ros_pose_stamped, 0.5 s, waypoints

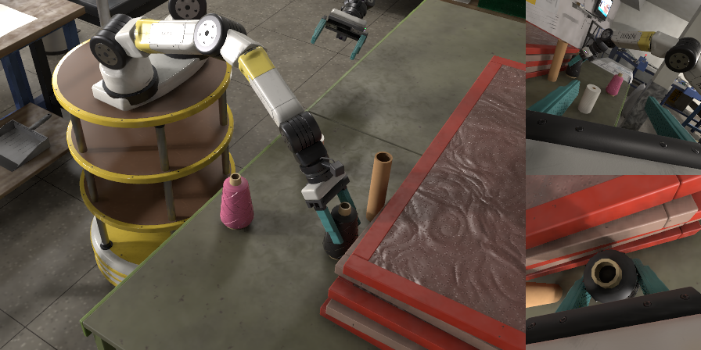R 914 -290 81, 54 -4 -84, -7 -100 0, 64. L 600 186 235, 21 -97 -7, -95 -22 23, 110. Camera 1331 -1234 1158, -42 61 -67, 82 57 0
right_pose: {position: {x: 0.9144, y: -0.2904, z: 0.0809}, orientation: {x: 0.959, y: -0.033, z: 0.282, w: 0.011}}
right_gripper: {position: 0.0637}
left_pose: {position: {x: 0.5997, y: 0.1860, z: 0.2351}, orientation: {x: 0.619, y: -0.390, z: 0.478, w: 0.486}}
left_gripper: {position: 0.1100}

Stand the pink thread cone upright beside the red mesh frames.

right_pose: {position: {x: 0.9139, y: -0.2906, z: 0.0802}, orientation: {x: 0.959, y: -0.033, z: 0.281, w: 0.011}}
right_gripper: {position: 0.0947}
left_pose: {position: {x: 0.5999, y: 0.1858, z: 0.2350}, orientation: {x: 0.619, y: -0.390, z: 0.479, w: 0.486}}
